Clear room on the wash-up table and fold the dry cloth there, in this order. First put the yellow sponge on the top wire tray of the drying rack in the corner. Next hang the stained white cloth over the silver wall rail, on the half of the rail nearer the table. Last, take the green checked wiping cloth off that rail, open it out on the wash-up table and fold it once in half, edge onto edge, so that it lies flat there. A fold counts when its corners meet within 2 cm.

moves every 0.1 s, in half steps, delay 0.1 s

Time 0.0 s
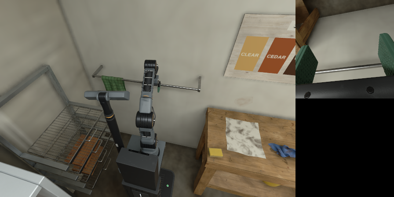C543 R496677461500600500404500528094e484669387

hold
R511510498500504500500
R527526495500512500500
R548544489500520500500
R564560486500526500497
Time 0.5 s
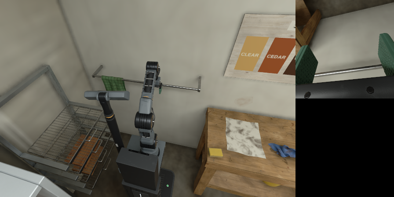C543 R500681460500600500406500534094e483669386

R573568485500530500500
R577570484501530498500
R580572483501532498500
R580572483500532500497
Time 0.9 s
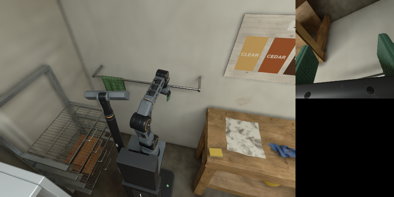C543 R516696456500600500416500554091e478670384

R579572485500532500500
R580572483499532497500
R579572481499532497500
R579572479501532498500
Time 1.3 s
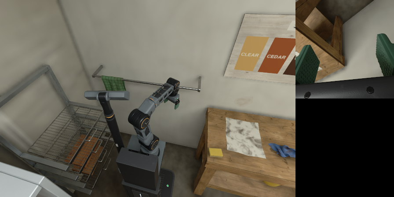C543 R534712452499600500431499572088e476669389

R579572474501532498500
R577572472498532499497
R577572467498532499500
R576570465500532500500
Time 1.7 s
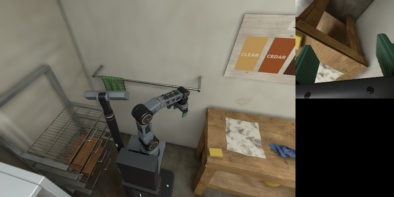C543 R550728446499600500450499587088e481668397

R574568458500534500500
R573568455498534499500
R571568453498532499500
R570566450500532500500
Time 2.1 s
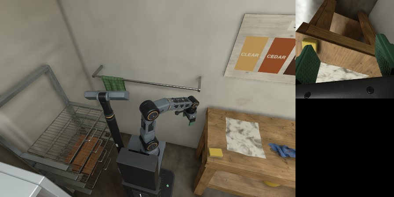C543 R566743437498600500474499596085e491668403

R571566448500532500500
R569566448498530499500
R567568447498528499500
R565570446498526499500
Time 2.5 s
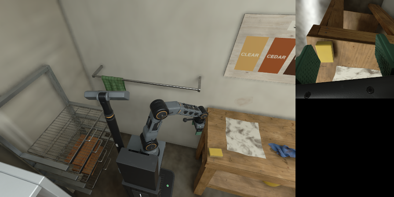C543 R581758425497600500496499600085e506670406

R563574446499522497500
R563574447499518497500
R560574449499516497500
R556574449499514496500
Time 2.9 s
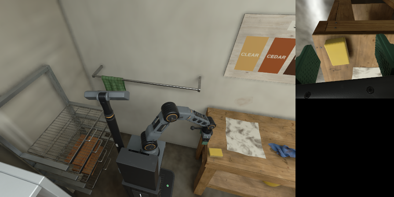C543 R594774414497600500512500599085e522676406

R546564459499510496500
R534548469499506496500
R520528484499504497500
R509510492
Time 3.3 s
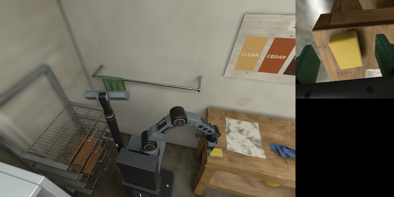C543 R603786405499600500519500598085e534684403

hold
hold
R502502501
R515508499500496500500
R532516494500494500497
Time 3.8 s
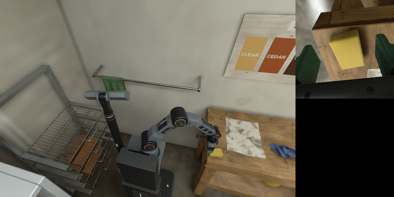C543 R603787405500600500520500598085e536685403

R544524490500494500500
R551528488501492498500
R548532489501492498500
R543536492500492500500
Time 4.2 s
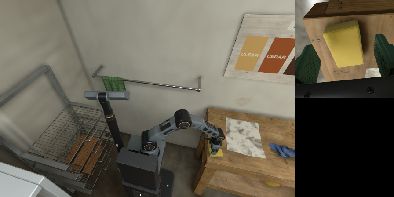C543 R612792403500600500515500599082e543691402

R530540493
R518542496499498497496
R507538498
R502530501
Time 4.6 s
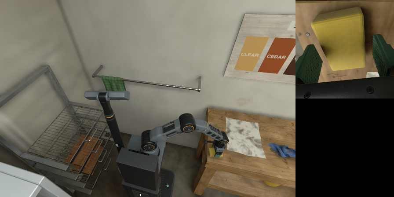C543 R619800401500600500511500599078e550700401

R500518500500500500500
hold
hold
hold
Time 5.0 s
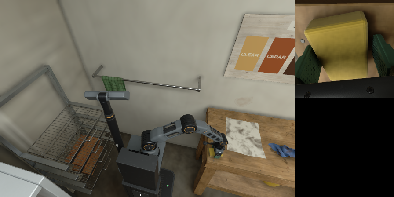C543 R619805401500600500511500599078e552702401

R500500500500500500467
hold
hold
hold
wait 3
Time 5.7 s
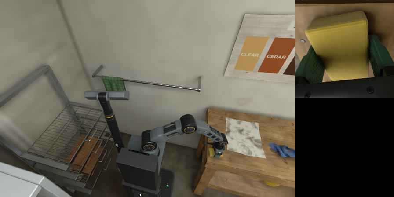C543 R619805401500600500511500599062e552702401

hold
hold
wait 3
R500476500
R497448501
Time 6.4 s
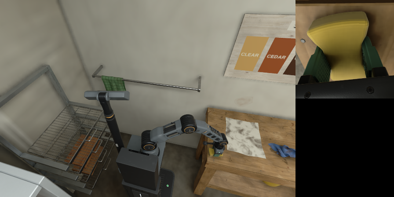C543 R619805401500600500511500599047e552702401

R494420504500498500500
R486406510500496500500
R467410527500490500500
R447424543500482500500
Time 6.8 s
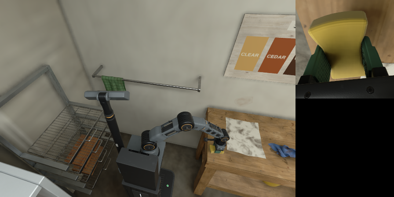C543 R618789402500600500509500600047e545694402

R430444556500476500500
R421458564499474502500
R418466567499472502500
R418468567502472501500
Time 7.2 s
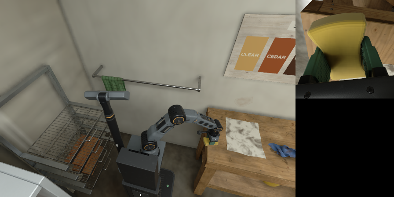C543 R604776414500600500493500600047e531681406

R418468567502472501500
R418468567499472502500
R418468567499472502500
R417468564501472503500
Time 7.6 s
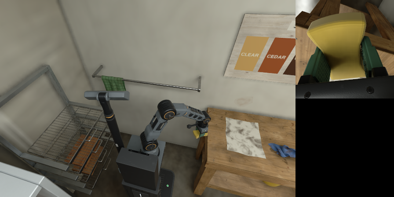C543 R586768428501600500472500596047e516673409

R415468564502472501500
R413470563500470500500
R411472560499468502500
R410472558501468503500
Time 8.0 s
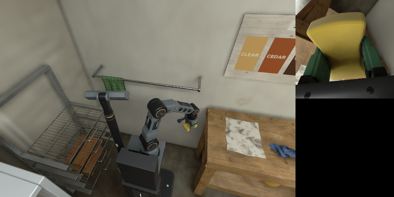C543 R568761442501600500452501588047e501669408

R409474555501466503500
R405476554499464502500
R404478552500464500500
R403478549502462501500
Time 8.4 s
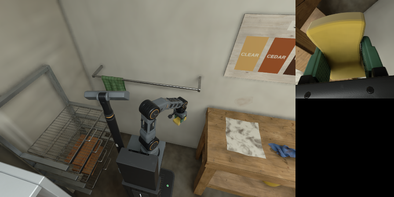C543 R548755454500600499432501573047e490668404

R402480545501462503500
R402482545499462502500
R402482545499462502500
R402482540501462503500
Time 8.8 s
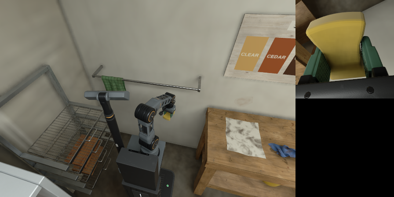C543 R526751464501600500414501551047e484668398

R400482538501462503500
R397484534501460503500
R395486529502460501500
R392486524500462500500
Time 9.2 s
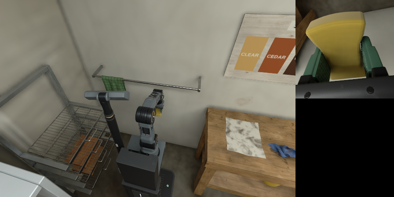C543 R505747472500600500403500525047e485668395

R390486517499462502500
R392488513499462502500
R391490509501462503500
R389490502501462503500
